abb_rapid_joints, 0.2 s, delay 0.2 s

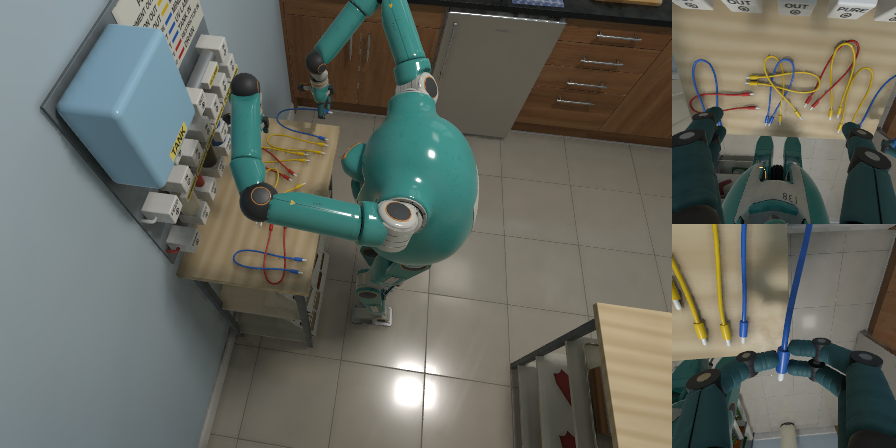R joints -35 131 27 125 108 -57 133, 305 -355 931, -8 -5 -100, 0 -100 5, 7, tips 0 -13 129, 12 12 131, -12 10 131. L joints 109 33 -63 85 -78 104 -13, 439 -13 1115, 0 0 -100, 0 -100 0, 126, tips 0 75 145, 12 -74 147, -12 -74 147. Torso joints 477. Base. Camera 94 749 2109, 7 -48 -88, -99 -15 0
T_ROB_R: MoveAbsJ [-35.2,131.1,27.1,124.7,108.3,-57.3,133.1], vmax, fine, tool0;
T_ROB_R: g_MoveTo 7.3;
T_ROB_R: Set_thumb [0.0,-13.5,129.3];
T_ROB_R: Set_index [11.5,12.3,130.5];
T_ROB_R: Set_middle [-11.5,9.6,130.7];
T_ROB_L: MoveAbsJ [108.8,33.1,-62.6,84.5,-78.5,104.0,-12.6], vmax, fine, tool0;
T_ROB_L: g_MoveTo 126.1;
T_ROB_L: Set_thumb [0.0,75.1,145.4];
T_ROB_L: Set_index [11.5,-74.1,146.5];
T_ROB_L: Set_middle [-11.5,-74.1,146.5];
Set_torso [477.2];
Set_base [0.0,0.0,0.0];

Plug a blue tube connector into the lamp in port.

T_ROB_R: MoveAbsJ [-32.0,127.9,26.5,123.5,107.1,-60.3,127.9], vmax, fine, tool0;
T_ROB_R: g_MoveTo 0.0;
T_ROB_R: Set_thumb [0.0,-8.3,126.7];
T_ROB_R: Set_index [11.5,8.0,128.5];
T_ROB_R: Set_middle [-11.5,4.8,128.4];
Set_base [0.0,0.1,0.0];
